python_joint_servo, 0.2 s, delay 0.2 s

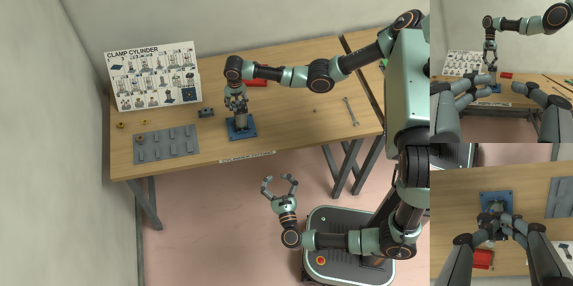R joints 42 -2 55 -2 -96 -19, 628 -225 1046, 0 -1 -100, 94 34 0, 1, tips 0 -11 145, 12 7 147, -12 8 146. L joints -11 11 84 114 -73 -20, 422 94 1080, 37 -92 11, -93 -37 0, 29, tips 0 24 129, 12 -23 131, -12 -23 131. Torso joints 943. Base. Camera 395 754 2317, 19 -52 -84, -97 -21 -9
right.servo_j([0.735, -0.029, 0.953, -0.032, -1.681, -0.336])
right.gripper.move(0.001)
right.move_thumb(0.000, -0.011, 0.145)
right.move_index(0.012, 0.007, 0.147)
right.move_middle(-0.012, 0.008, 0.146)
left.servo_j([-0.188, 0.190, 1.459, 1.982, -1.266, -0.351])
left.gripper.move(0.029)
left.move_thumb(0.000, 0.024, 0.129)
left.move_index(0.012, -0.023, 0.131)
left.move_middle(-0.012, -0.023, 0.131)
torso.move(0.943)
base.move(0.000, 0.000, 0.000)

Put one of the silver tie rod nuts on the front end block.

right.servo_j([0.748, -0.032, 0.928, -0.034, -1.678, 0.176])
right.gripper.move(0.000)
right.move_thumb(0.000, -0.005, 0.142)
right.move_index(0.012, 0.003, 0.145)
right.move_middle(-0.012, 0.003, 0.144)
left.move_index(0.012, -0.022, 0.131)
left.move_middle(-0.012, -0.023, 0.130)
